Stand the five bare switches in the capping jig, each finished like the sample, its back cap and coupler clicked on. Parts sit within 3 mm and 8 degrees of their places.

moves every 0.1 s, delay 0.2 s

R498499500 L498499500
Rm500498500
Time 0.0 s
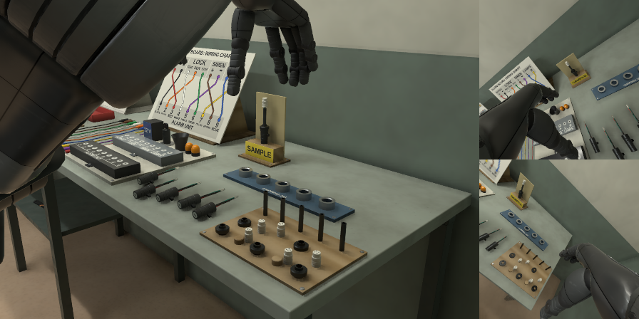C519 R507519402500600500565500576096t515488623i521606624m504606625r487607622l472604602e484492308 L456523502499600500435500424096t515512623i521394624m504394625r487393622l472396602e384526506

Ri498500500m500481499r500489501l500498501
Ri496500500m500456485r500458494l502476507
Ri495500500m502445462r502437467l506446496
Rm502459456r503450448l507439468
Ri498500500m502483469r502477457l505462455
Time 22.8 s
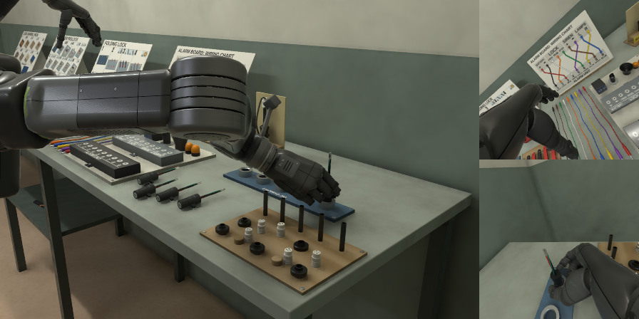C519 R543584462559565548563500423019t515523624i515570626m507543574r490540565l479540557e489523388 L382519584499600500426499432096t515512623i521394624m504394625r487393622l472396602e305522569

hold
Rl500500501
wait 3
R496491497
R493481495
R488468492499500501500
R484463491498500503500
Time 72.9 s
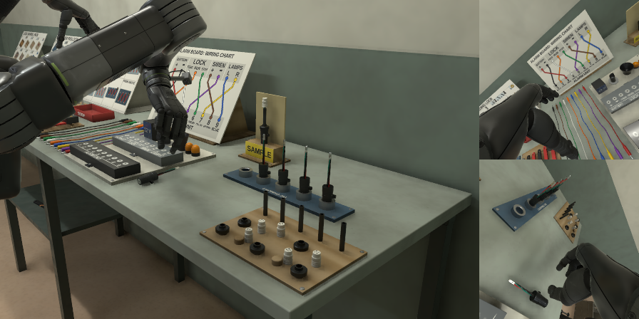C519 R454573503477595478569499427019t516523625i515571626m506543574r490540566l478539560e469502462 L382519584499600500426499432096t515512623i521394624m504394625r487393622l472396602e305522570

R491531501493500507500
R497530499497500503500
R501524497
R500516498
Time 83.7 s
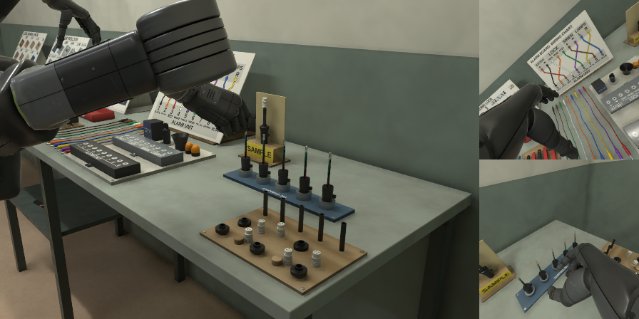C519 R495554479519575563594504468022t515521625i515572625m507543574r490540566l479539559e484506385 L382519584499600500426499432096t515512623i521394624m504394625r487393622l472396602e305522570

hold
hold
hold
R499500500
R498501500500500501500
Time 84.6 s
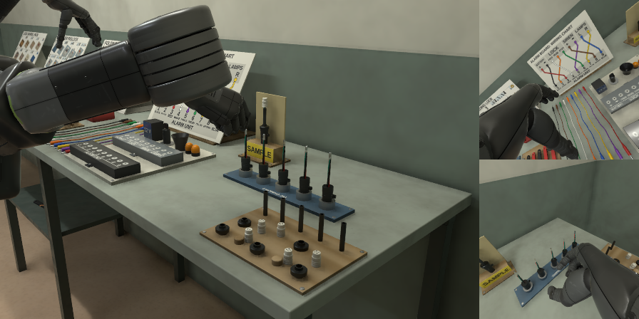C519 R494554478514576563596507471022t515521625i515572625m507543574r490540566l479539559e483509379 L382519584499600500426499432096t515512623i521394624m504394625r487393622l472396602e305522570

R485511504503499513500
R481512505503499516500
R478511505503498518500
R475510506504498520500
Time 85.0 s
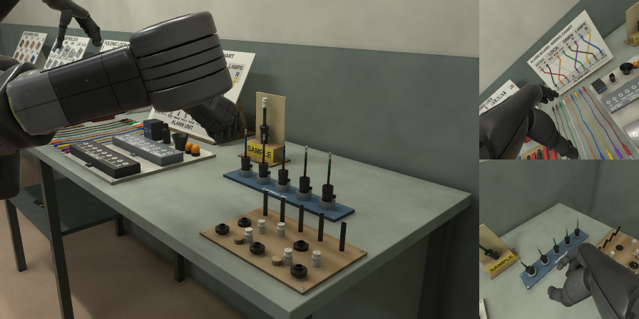C519 R488559479500575566594523474022t515521625i515572625m507543574r490540566l479539559e483510379 L382519584499600500426499432096t515512623i521394624m504394625r487393622l472396602e305522570

R473509507506498522500
R470507508507499525500
R468503509507500527500
R466499510508501529500
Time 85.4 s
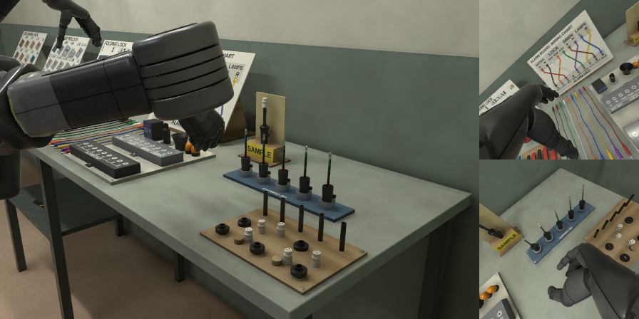C519 R476563483477567571583551479022t515521625i515572625m507543574r490540566l479539559e483513379 L382519584499600500426499432096t515512623i521394624m504394625r487393622l472396602e305522570

R466493511509502531500
R467487512511503533500
R470481512511505535500
R474476513512507537500
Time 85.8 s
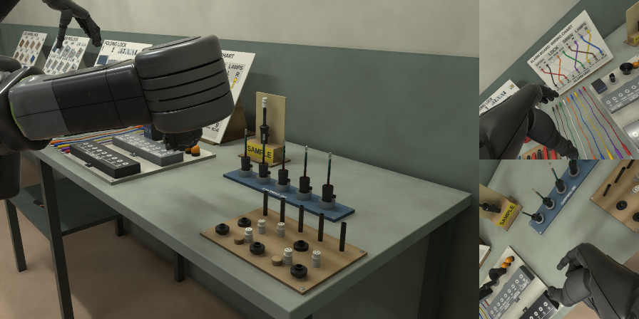C519 R462561488455543578554583485022t515521625i515572625m507543574r490540566l479539559e484516378 L382519584499600500426499432096t515512623i521394624m504394625r487393622l472396602e305522570

R480470514512509538500
R487465514512511538500
R496461513512513539500
R506459513512515540500
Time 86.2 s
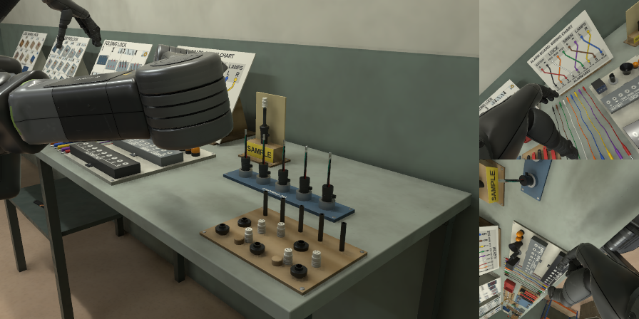C519 R452549494453504588504600497022t515521625i515572625m507543574r490540566l479539559e484521376 L382519584499600500426499432096t515512623i521394624m504394625r487393622l472396602e305522570

R517460512512517541500
R527462510511519542500
R537466507510521542500
R545472503508523542500
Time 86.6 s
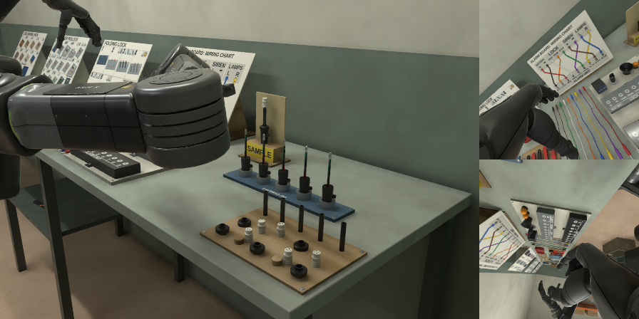C519 R457531500482469593451585519022t515521625i515572625m507543574r490540566l479539559e483525374 L382519584499600500426499432096t515512623i521394624m504394625r487393622l472396602e305522570

R552480499506524542500
R556488495505525541500
R557496490504526540500
R554503485502526539500e495505492
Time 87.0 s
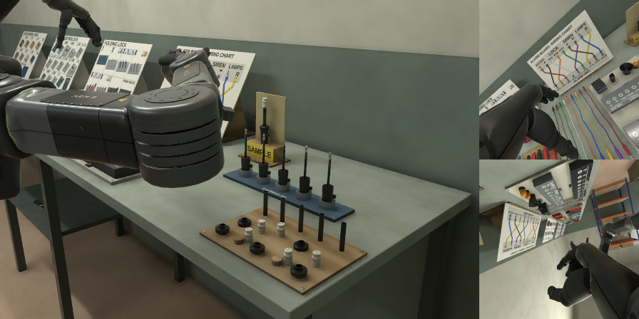C519 R479521501534464587423543547022t515521625i515572625m507543574r490540566l479539559e482529371 L382519584499600500426499432096t515512623i521394624m504394625r487393622l472396602e305522570

R548509480500525538500 Le500500500
R543517475498525538500e493506490
R535519471497524535500
R526527468494522534500
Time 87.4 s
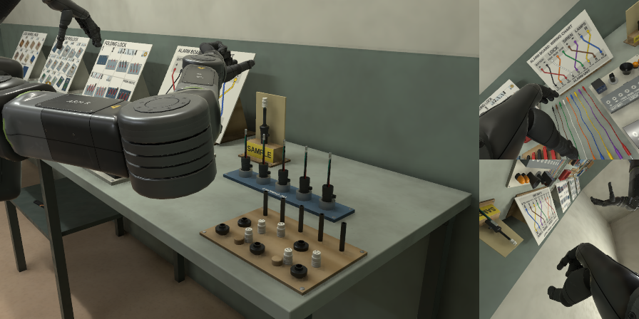C519 R503524494575494566434500575022t515521625i515572625m507543574r490540566l479539559e480531367 L382519584499600500426499432096t515512623i521394624m504394625r487393622l472396602e306523570

R518526466493520533500
R510529463491519532500
R503530463491516531500
R498529463491514530500
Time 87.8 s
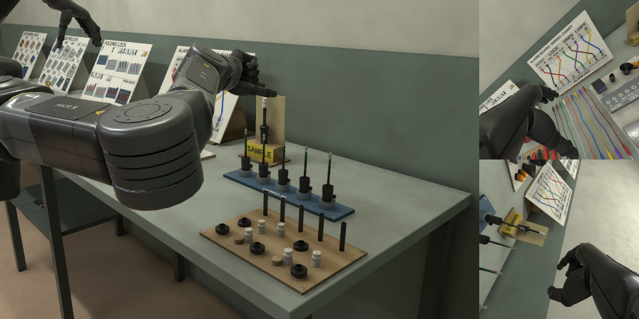C519 R513537480584537540464482592022t515521625i515572625m507543574r490540566l479539559e476531362 L382519584499600500426500432096t515512623i521394624m504394625r487393622l472396602e306523570

R495528463492513529500
R493525463493512528500
R490523465494511528500e487497486
R488519467495509527500
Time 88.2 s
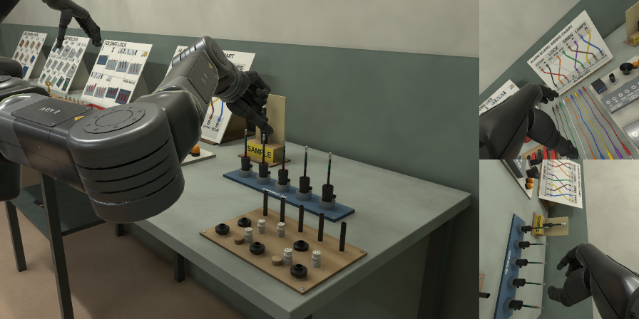C519 R512551463566573518491484598022t515521625i515572625m507543574r490540566l479539559e472532357 L382519584499600500426499432096t515512623i521394624m504394625r487393622l472396602e306523570

R487514470496508526500
R487511472497508524500
R487506476498508522500
R487503479498507520500
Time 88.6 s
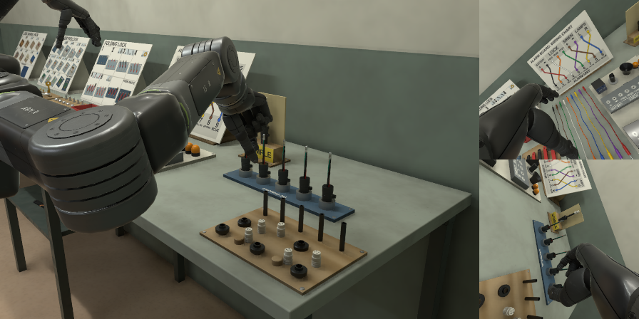C519 R506559449535593506509490599022t515521625i515572625m507543574r490540566l479539559e466531351 L382519584499600500426500432096t515512623i521394624m504394625r487393622l472396602e305522570

R487500481499505519500
R487498484500504517500
R488497486500504515500
R489496489500504513500e491491495
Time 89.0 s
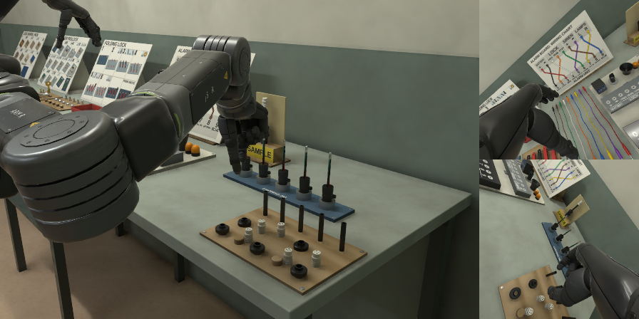C519 R499561441508600503520496598022t515521625i515572625m507543574r490540566l479539559e462532347 L382519584499600500426500432096t515512623i521394624m504394625r487393622l472396602e305522570

R491495491500503511500e488472493
R492495492500503509500
R493494494501502508500
R494494496501501506500
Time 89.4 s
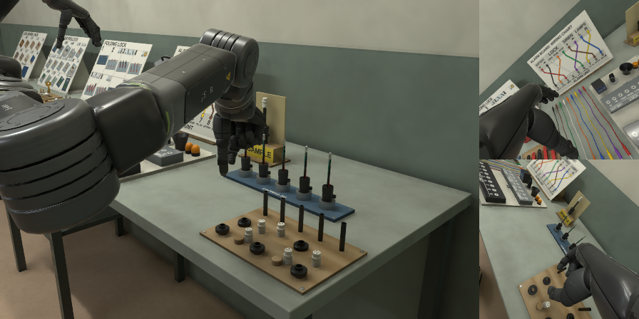C519 R494560436491600503525499597022t515521625i515572625m507543574r490540566l479539559e458528345 L382519584499600500426500432096t515512623i521394624m504394625r487393622l472396602e305522570

R496497497500501504500
hold
hold
R500499500
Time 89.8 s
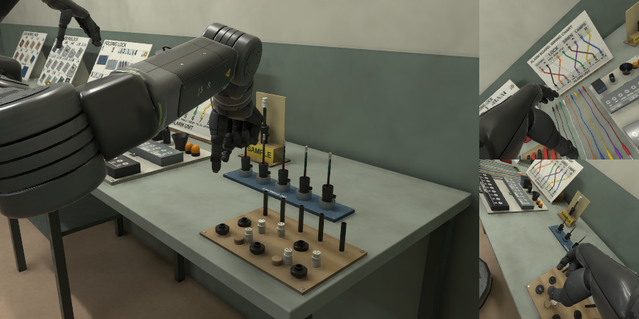C519 R492558434484599504527500596022t515521625i515572625m507543574r490540566l479539559e456524344 L382519584499600500426500432096t515512623i521394624m504394625r487393622l472396602e305522570

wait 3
R499499501
hold
hold
R500500500
hold
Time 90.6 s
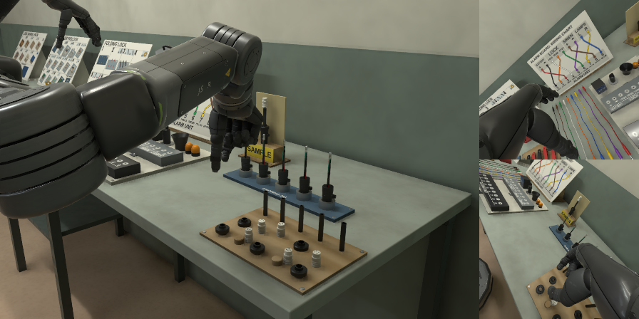C519 R492558435484599504527500596022t515521625i515572625m507543574r490540566l479539559e456524344 L382519584499600500426500432096t515512623i521394624m504394625r487393622l472396602e305522570

R500505500
R500511500
R500521500
R500529500
R500534500
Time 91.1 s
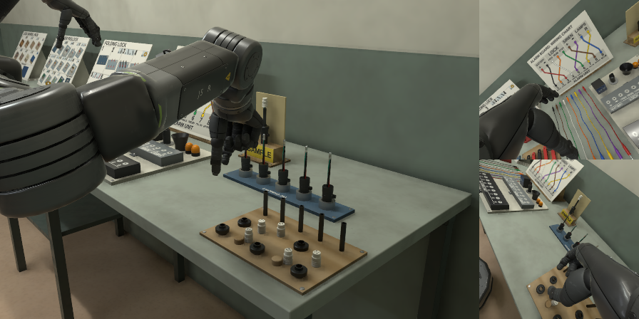C519 R492561435484599504527500596022t515521625i515572625m507543574r490540566l479539559e455524344 L382519584499600500426500432096t515512623i521394624m504394625r487393622l472396602e305522570

R500534501
R500534500
R499534499
R499532499
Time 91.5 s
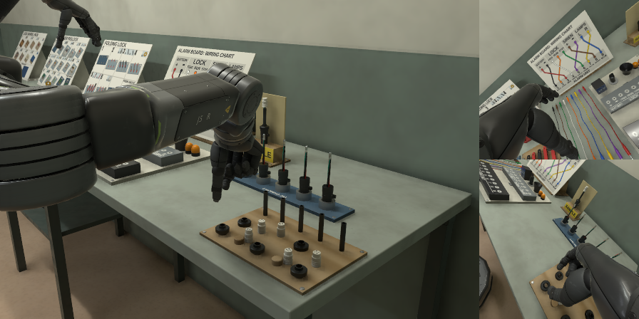C519 R492574435483599504527501596022t515521625i515572625m507543574r490540566l479539559e455523343 L382519584499600500426500432096t515512623i521394624m504394625r487393622l472396602e305522570

R500527500
R500520501
R500513501
R500507500
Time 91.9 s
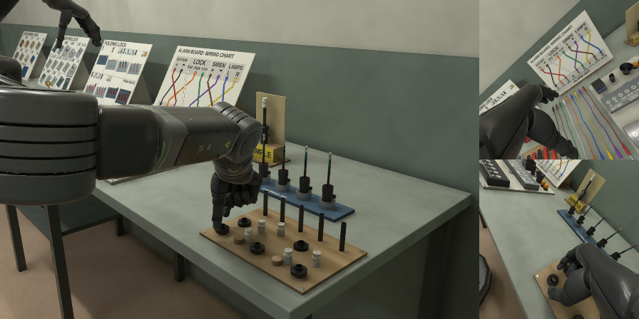C519 R492587435483599504527501596022t515521625i515572625m507543574r490540566l479539559e456524344 L382519584499600500426500432096t515512623i521394624m504394625r487393622l472396602e305522570

hold
hold
Rt500504500i500496500
Rt500505500i500495500
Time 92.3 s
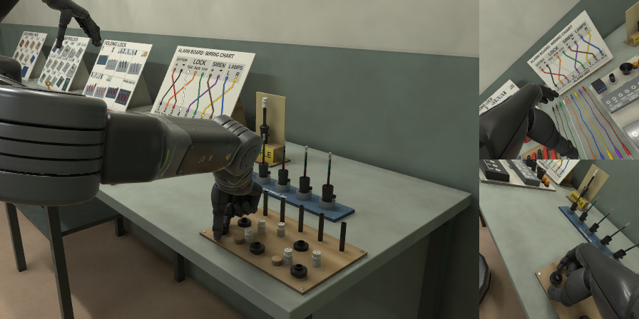C519 R492591435484599504527500596021t515522624i515572625m507543574r490540566l479539559e457524345 L382519584499600500426500432096t515512623i521394624m504394625r487393622l472396602e305522570

Ri500494500
Rt499506500i500494500
Rt499506500i500494500
Rt499506500i500494500
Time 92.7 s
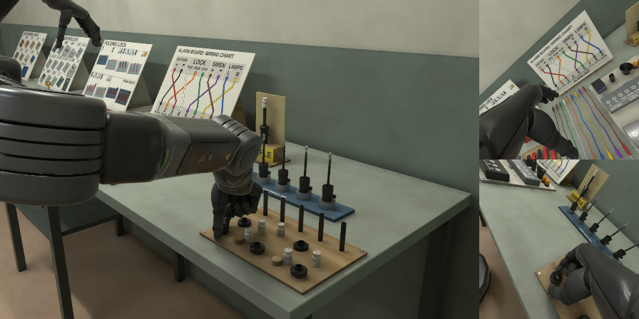C519 R492591435484599504527501596016t516524625i515567626m507543574r490540566l479539559e457524345 L382519584499600500426500432096t515512623i521394624m504394625r487393622l472396602e305522570

Rt500505499
Rt500507498i501495498m500500499
R500494500t500512497i501491497m500500497r500501498l500501498
R499485500t501515496i502488496r500500497l501500497
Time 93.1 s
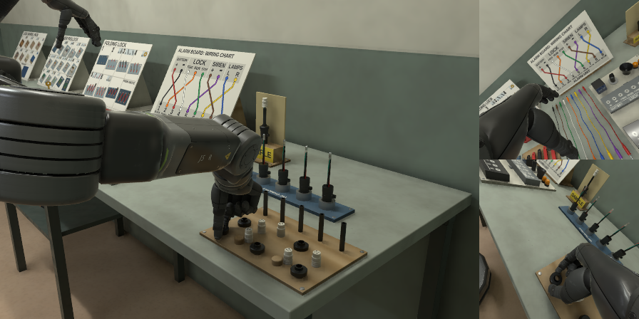C519 R492591435484599504527501596013t515525625i515563626m507543574r490540566l479539559e457524345 L382519584499600500426500432096t515512623i521394624m504394625r487393622l472396602e305522570

R500473503m500500497l501500497
R501464507m500500497r500500497l501501498
R502465518m500500497r500500497l500500498
R503474531m500500497l500500498
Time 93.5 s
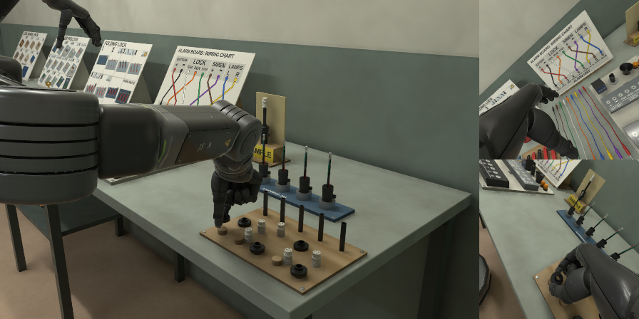C519 R492584435484599504527500596011t515528624i515563625m507543571r490540563l479539556e456523344 L382519584499600500426500432096t515512623i521394624m504394625r487393622l472396602e305522570

R505481539m500500497r500500497l500500498
R506483540
R507482540m500500497r500501497l500501498
R507483539
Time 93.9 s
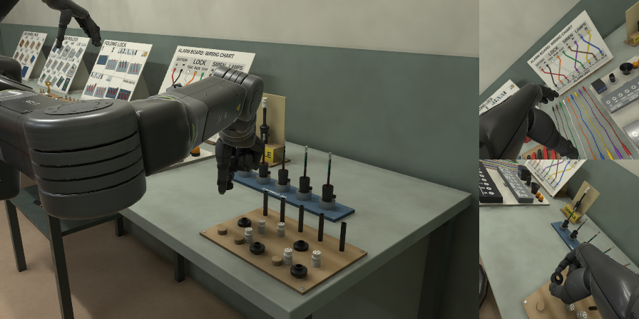C519 R494573448484599504527501596011t515528624i515563625m507544567r490540560l479540554e464528350 L382519584499600500426500432096t515512623i521394624m504394625r487393622l472396602e305522570

R506483540
R506484541t502512497m500501498r500501499l500501499
R506484541e525510543
R505484540
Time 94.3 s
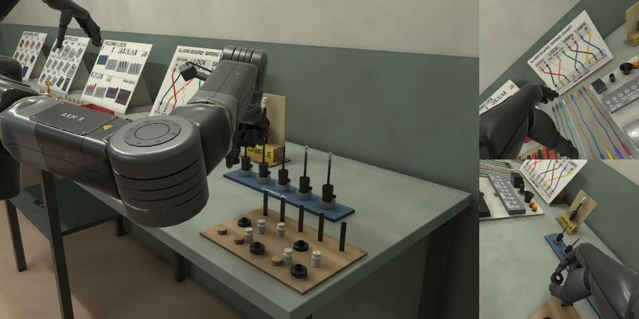C519 R497566465483599504527501596011t515528624i515563625m507544565r490541557l479540552e478537364 L382519584499600500426500432096t515512623i521394624m504394625r487393622l472396602e305522570

R505483539t501512497r500501499l500501499
R505484539
R505485539
R505485541
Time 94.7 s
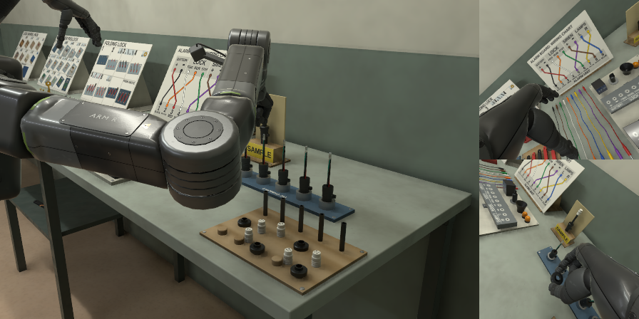C519 R500560481483599504527501596011t516528624i515563625m507545563r490542556l478542551e487540382 L382519584499600500426499432096t515512623i521394624m504394625r487393622l472396602e305522570

R505488541
R505492540
R505500535
R504508528e501499525
